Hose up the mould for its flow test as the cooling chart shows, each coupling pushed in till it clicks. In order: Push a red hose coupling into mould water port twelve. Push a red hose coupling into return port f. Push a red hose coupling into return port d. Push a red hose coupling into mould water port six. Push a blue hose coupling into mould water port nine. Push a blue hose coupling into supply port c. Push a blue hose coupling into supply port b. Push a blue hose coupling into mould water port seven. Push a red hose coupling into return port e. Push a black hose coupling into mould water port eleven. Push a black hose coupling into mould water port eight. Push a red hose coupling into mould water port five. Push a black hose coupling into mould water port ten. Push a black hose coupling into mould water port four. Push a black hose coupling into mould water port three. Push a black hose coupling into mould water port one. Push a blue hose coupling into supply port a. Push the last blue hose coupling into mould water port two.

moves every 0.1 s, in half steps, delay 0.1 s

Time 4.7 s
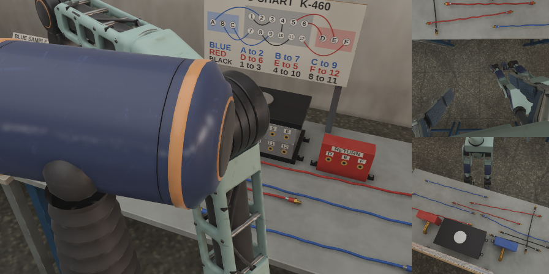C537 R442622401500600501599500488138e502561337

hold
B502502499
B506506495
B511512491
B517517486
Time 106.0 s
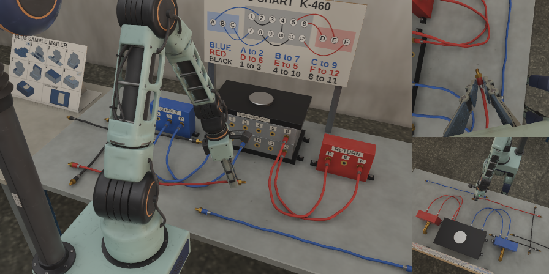C537 R522703468529596501505500400018e474562426

R611472510500460500500
R621490512500458500500
R625496517500458500500
R624496515502456499500
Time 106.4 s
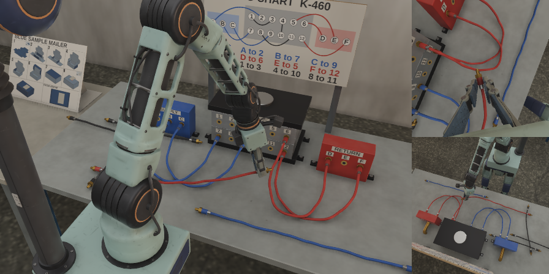C537 R546697470526596508534499406018e491565421

R623494511502456499500
R622490509502456499500
R621488512502456499500
R619488513502458499500
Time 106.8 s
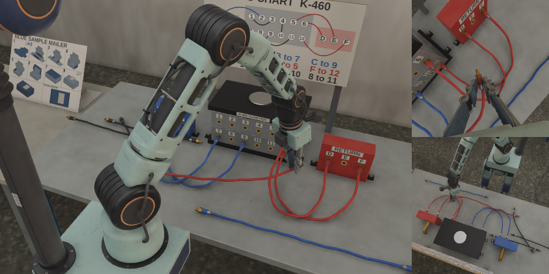C537 R573696473521596516562500422018e511574414

R619490513501456497500
R619496513501456497500
R617506514501458497500
R584546515502464499500
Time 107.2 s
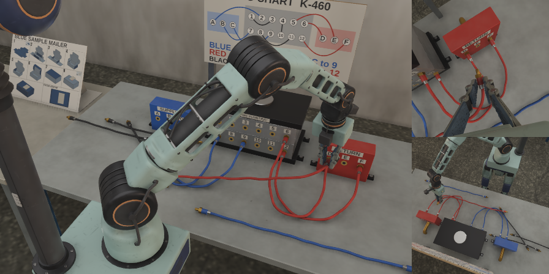C537 R598694475514596522584500445018e530591411

R548584516501472497500
R523588519502482495500
R510566524503490496500
R509536531501494497500
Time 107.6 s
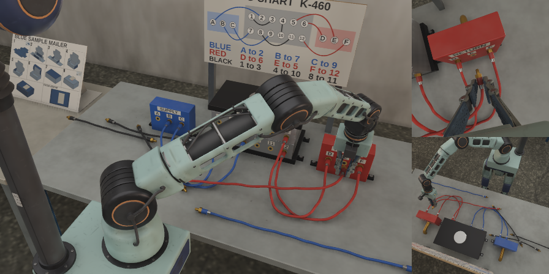C537 R608710479510596525592500462018e538608414

R513512534
R510502524
hold
hold
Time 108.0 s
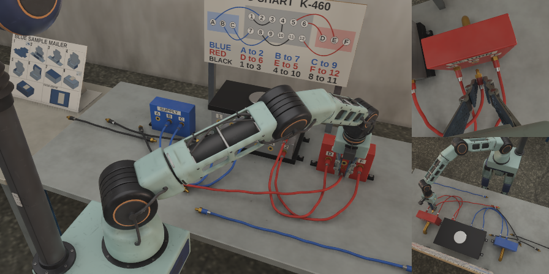C537 R610714485510596526593500463018e539613418

hold
hold
hold
hold
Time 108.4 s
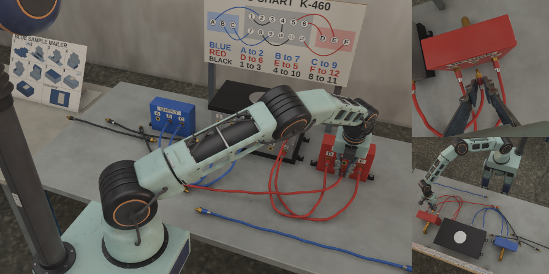C537 R610714484511596526593500463018e539612418

hold
R504500512498498501500
R509502522
R511504526
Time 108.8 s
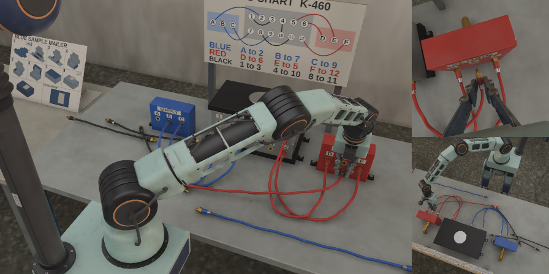C537 R610713486510596525593500464018e539616420

R511502521
R506498512499500498500
hold
hold
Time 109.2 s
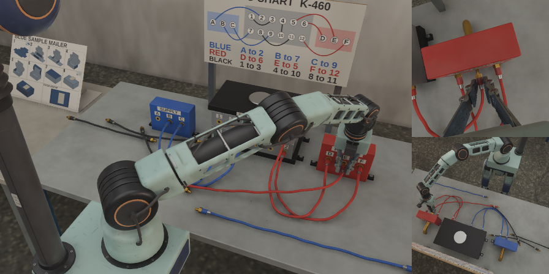C537 R612714488510597523593500464018e539619423

hold
R501500502
R499498494
R498496492
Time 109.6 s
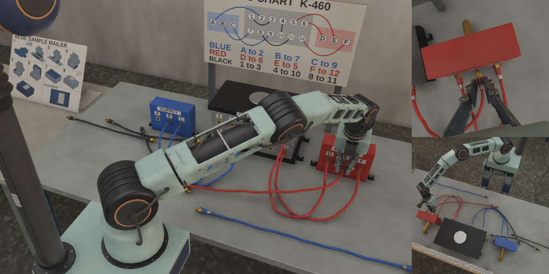C537 R612714488510596524593499463018e539617422

R498496492
R499498498
R502498504
R505498511
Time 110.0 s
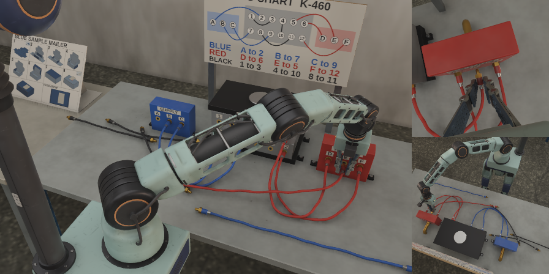C537 R611713487510596525593499463018e539617421

R507498514
R505500509
R503500505
hold
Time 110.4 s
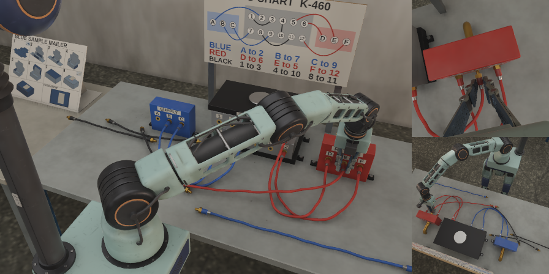C537 R612713489510597524593500464018e539619423

hold
R507500514
R514498527
R516498532
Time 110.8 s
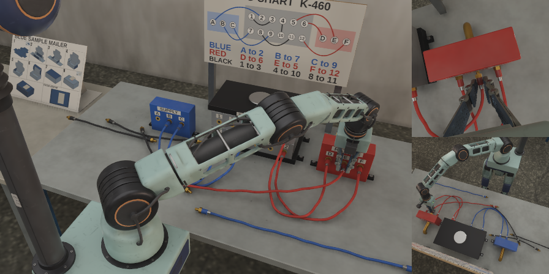C537 R613713491509597523593500464018e539623425

R517498534
R516498535
R513498525
R508498512
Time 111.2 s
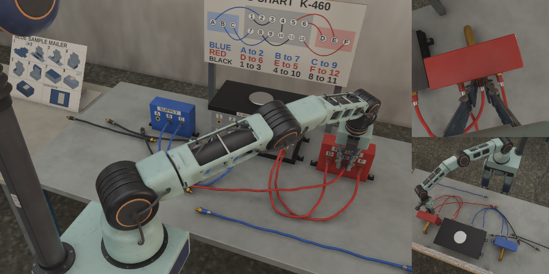C537 R614713493509597522593500464018e538629429

R504498503
R501496497
R498496492
hold
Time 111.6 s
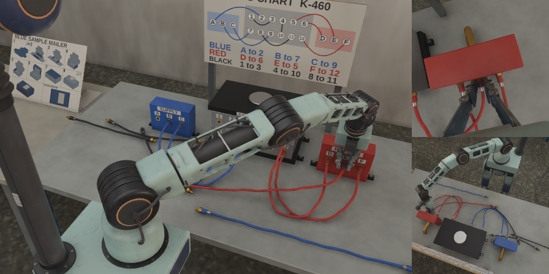C537 R614714493510596524593499463018e539623426

hold
hold
R499496494499500503515
R498496492498500501513
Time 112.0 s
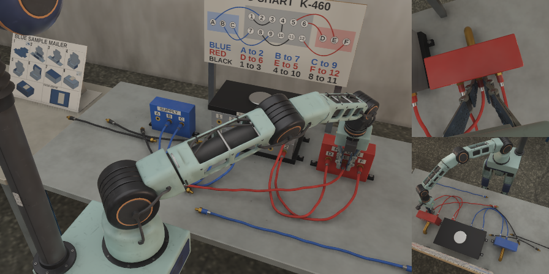C537 R614713493510597524593500463021e539624426

hold
hold
R498488501
R497462495
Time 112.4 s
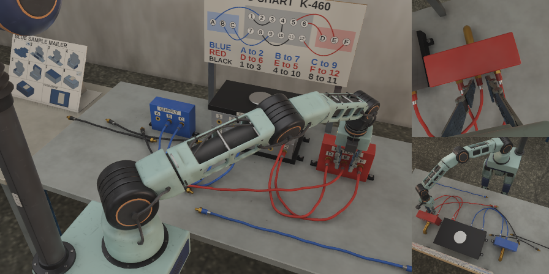C537 R613712492510597524593499463031e539622425

R492430488
R484404481501498502500e490430467
R464408478501486502500
R434442477500466500500
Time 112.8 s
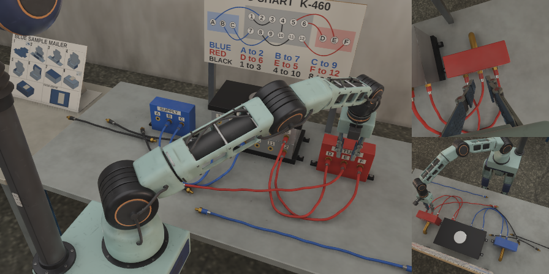C537 R609694488509596525595500467031e536607419

R411474485500452500500
R399490487501446502500
R394498487499444503500
R396502486499442503500
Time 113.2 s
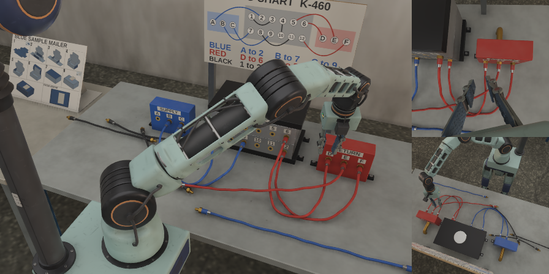C537 R589691485500596527600499505031e531592409

R395502489499442503500
R395502489499442503500
R393500489499442503500
R393500489499442503500e492482475
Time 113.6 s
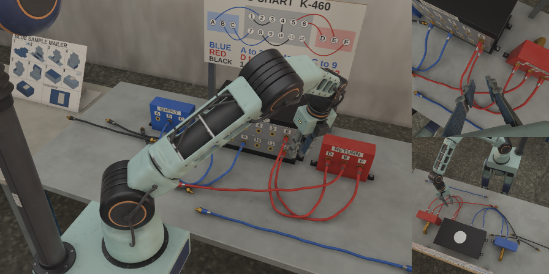C537 R566691482488596524588499547031e527585403

R396500490501442502500e492486480
R395502489499442503500e490486485
R394500487499444503500e489486492
R394500487499444503500
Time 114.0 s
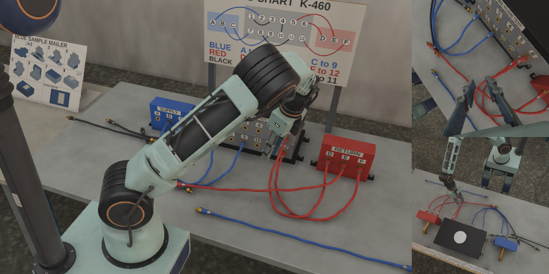C537 R543691480479596517561499579031e524581399

R392510486499444503500
R393526488499444503500
R407548489499452503500
R423572490499462503500
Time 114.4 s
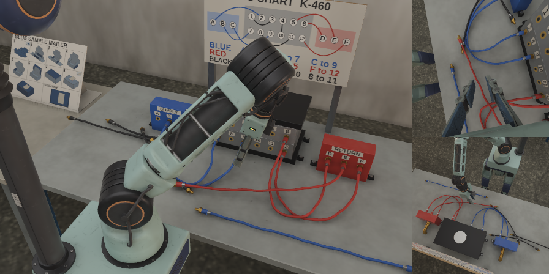C537 R521697478474596507525500597031e523580402

R442576492501474502500
R457560495501484502500
R474534498500490500500
R490514498
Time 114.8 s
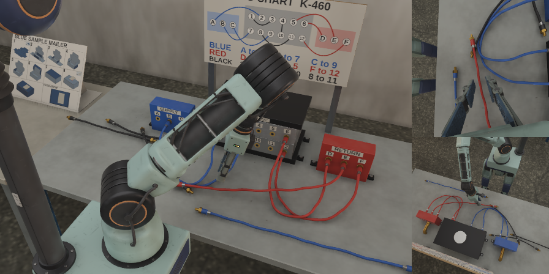C537 R511710476472596503510500599031e526585408

hold
R502500499
hold
hold
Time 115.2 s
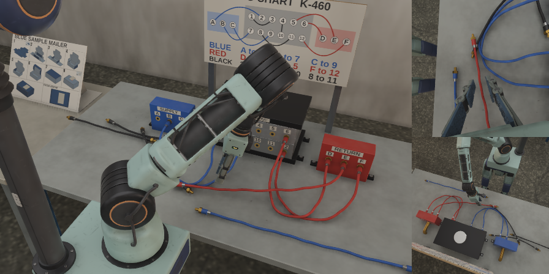C537 R511710476472596503510500600031e526585408

R504524495500502500495
R509548491500504500500
R511560490500504500500
R509558491500504500500
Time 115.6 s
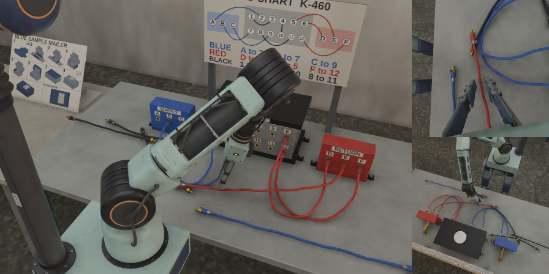C537 R512719475472596503512500599026e529590410

R506552495
R503542496
R501524497
hold
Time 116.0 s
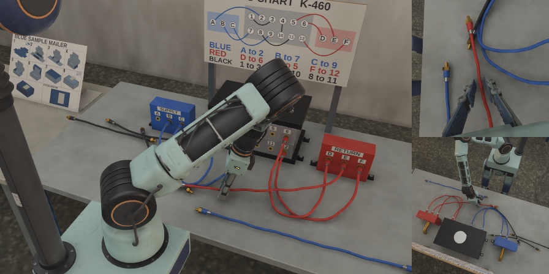C537 R513727474472596503513500599026e532595412

R500506500500500500490
R500506500500500500490
R500506500500500500490
R500504500500500500483
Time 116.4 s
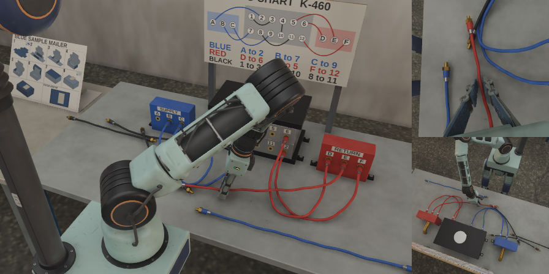C537 R513727474472596504513500599015e532595412

hold
hold
hold
hold
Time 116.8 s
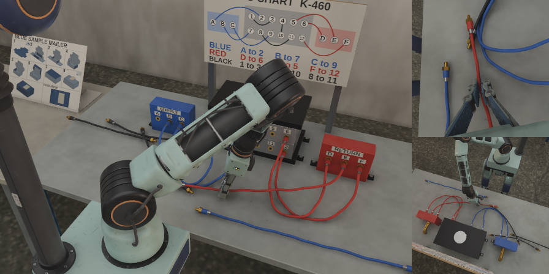C537 R513727474472596504513500599006e532595412

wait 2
R501480502
R504458498
R521450485500504500500
R540458468498508501500
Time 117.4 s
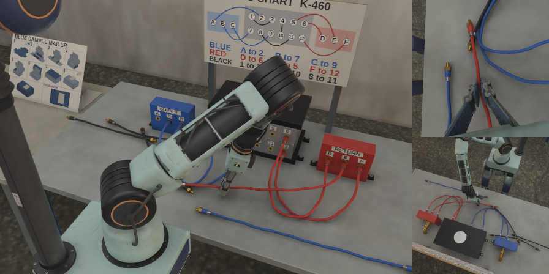C537 R514722473473596504513500599006e530590408

R555474458499512503500
R560492451500512500500
R564498449500512500500e510504445
R564498449500512500500e509506448
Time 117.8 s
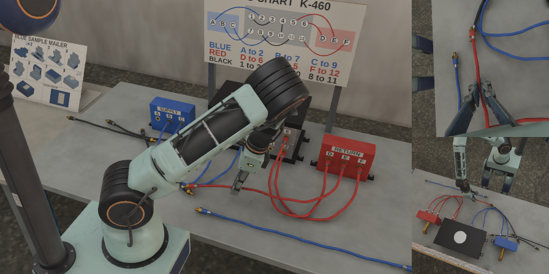C537 R526717464473596506522500598006e531589396

R564498449500512500500e507504452
R559502452499512498500e506504459
R547518460499510498500e511514474
R532534475500506500500
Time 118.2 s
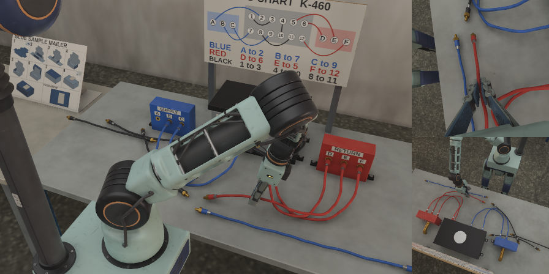C537 R539717453474596509531500595006e533590387

R516542492
R504540500
R501526502499500498500
hold
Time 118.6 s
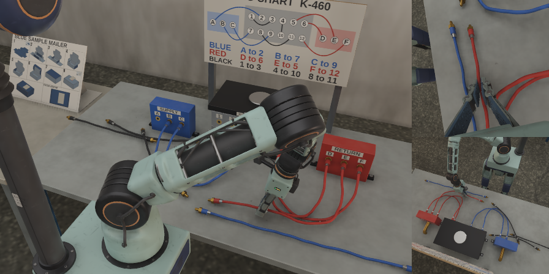C537 R542726451473596509532500595006e537596388

hold
hold
hold
R500500500500500500525
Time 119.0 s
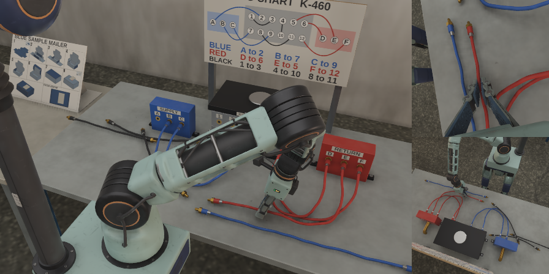C537 R542726451474596509532500595006e537595388

hold
hold
hold
R500496500
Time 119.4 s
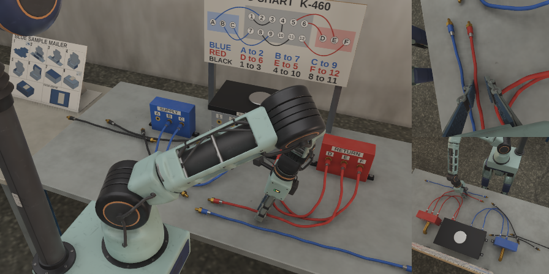C537 R542726451474596509532500595031e537595388

R496476493
R493450486500502500500
R488424481500506500500
R485416483500514500500
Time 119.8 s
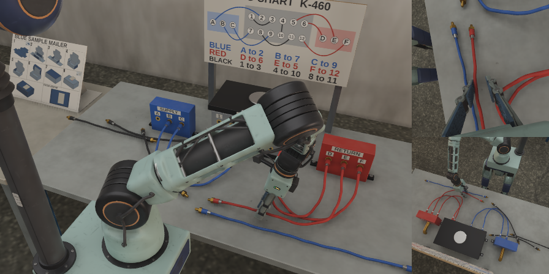C537 R541719449474596510534500594031e531588384

R479442495498530501500
R472478507499546503500
R470498516501554502500
R470502516501556502500
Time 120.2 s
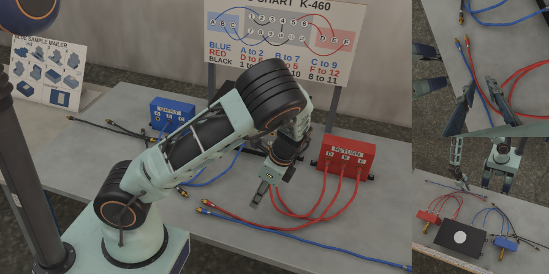C537 R536708449478596516557500582031e522578383

R470500516500554500500
R470500516500556500500
R470500516500554500500
R471500513500554500500
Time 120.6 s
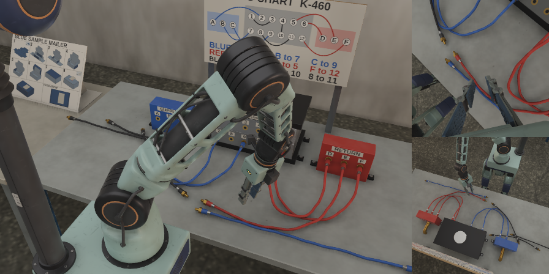C537 R529709452486596524586500551031e514571389

R472500515500554500500
R471500517500556500500
R474498520500554500500
R475498522500554500500
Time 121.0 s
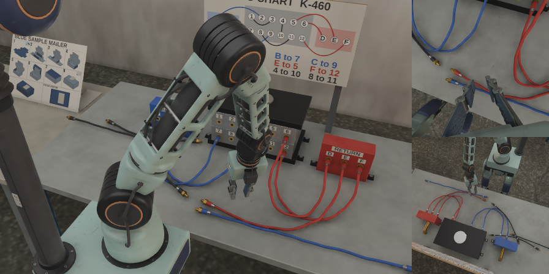C537 R522709456497596527599499512031e504565398

R476498524500554500500
R477498525500556500500
R477498525500554500500
R475498522500552500500
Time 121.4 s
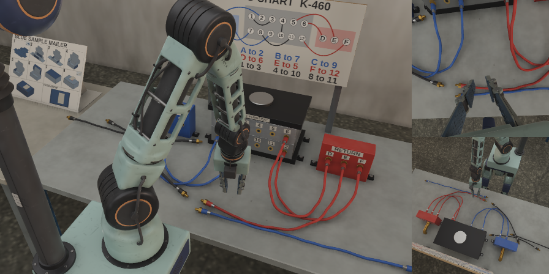C537 R517708461509596526596500471031e492561411

R475500517500552500500
R474500515500550500500e433498548
R473502514500550500500e432502544
R472502512500550500500e428506544
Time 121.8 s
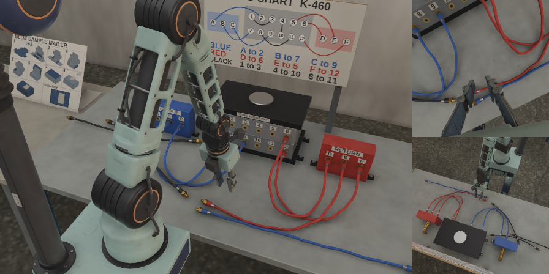C537 R512708465518596522578500437031e477561422

R467504510500552500500e420508546
R464502509500554500500e415510541
R463502508499554498500e416514534
R462502506499556498500e420516528
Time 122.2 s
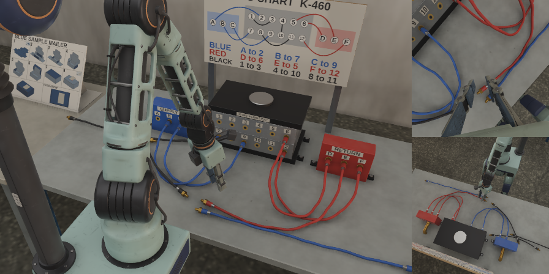C537 R505709467524596513547500412031e460563430

R462500506500556500500e422518524
R464500505500556500500e430520520
R467500506500554500500e438522519
R468500507500554500500e444524518
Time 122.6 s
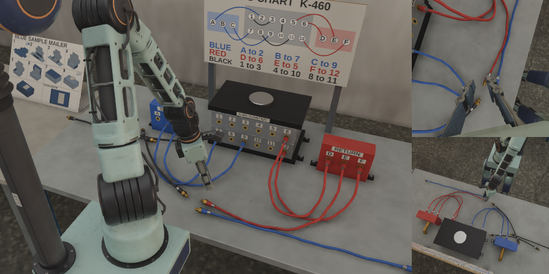C537 R497709468528596502506500400031e445567435

R468500512500556500500
R466500513500556500500
R463502515500554500500
R455506518500554500500
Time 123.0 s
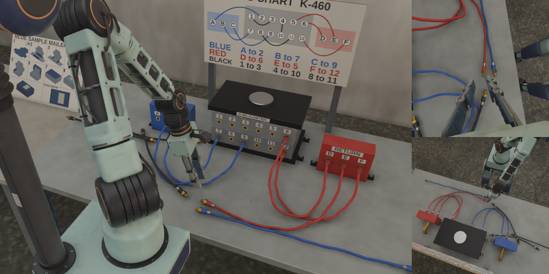C537 R490709471526596490465500406031e434572438

R452510520500552500500
R455512521500546500500
R462510517501536502500
R471506513501526502500
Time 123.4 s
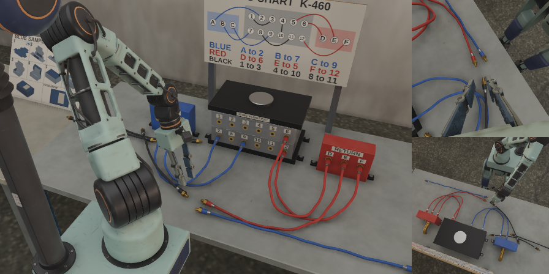C537 R480711475521596481433500426031e426579443

R482502509500514500500
hold
R500500500
R502500499501500502500
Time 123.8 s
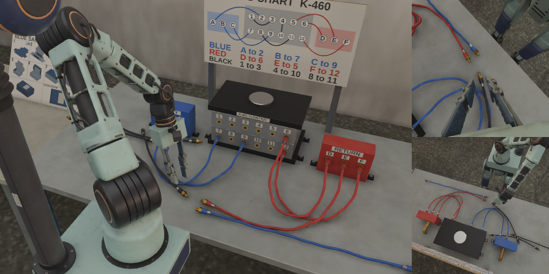C537 R477711477520596479427500432031e425581443

hold
hold
R496520500501498502500
R494542501501496502500
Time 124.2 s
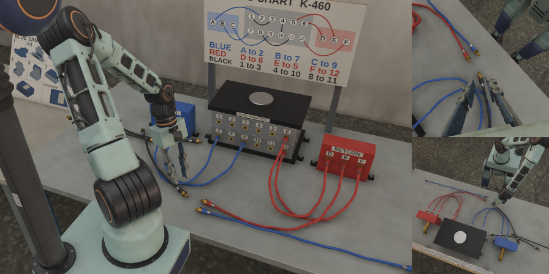C537 R477712477519596480427500432031e425581444

R494558501501494502500
R493562499504494503500
R495552498504496503500
R499534498
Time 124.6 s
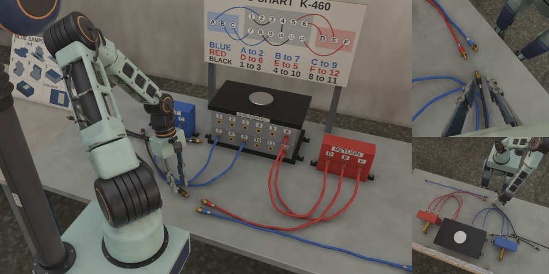C537 R475724477518597482429500429031e427587450

R502518499
hold
hold
R500504500
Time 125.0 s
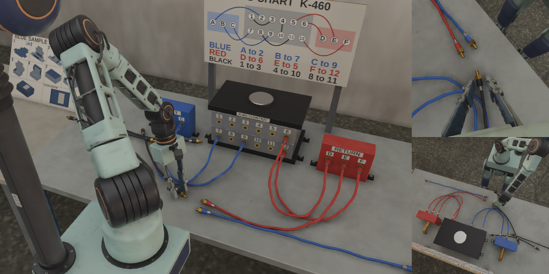C537 R475727477518597482430500429031e427588452

R500504500500500500490
R500504500500500500490
R500504500500500500490
R499504498499500498490
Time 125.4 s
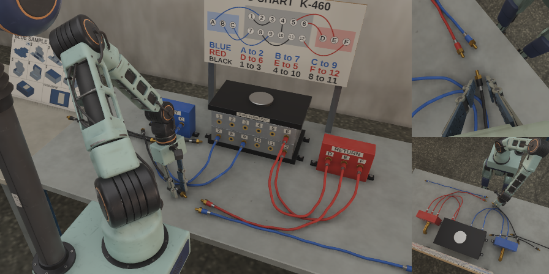C537 R476727477517597483430500429022e427588452

R499502498499500498490
R500502500500500500491
R500502500500500500491
R500502500500500500491
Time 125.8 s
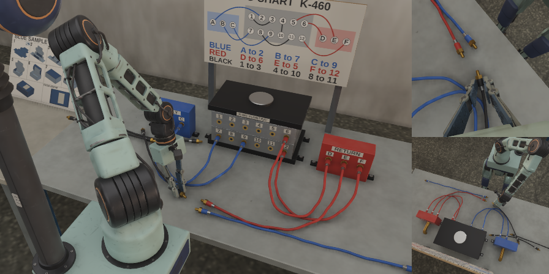C537 R475727477518597482430500429018e427588451

hold
hold
R501476502
R505448502500498500500
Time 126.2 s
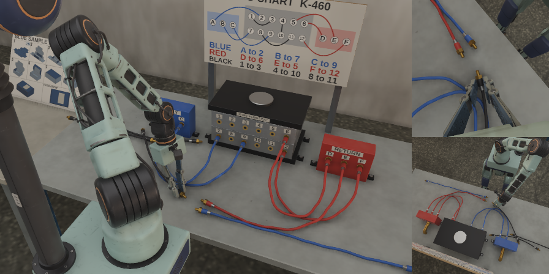C537 R475725477518597483430500429018e427587450

R521424494498494501500
R543418483498490501500
R570440462500482500500
R594470438499474498500
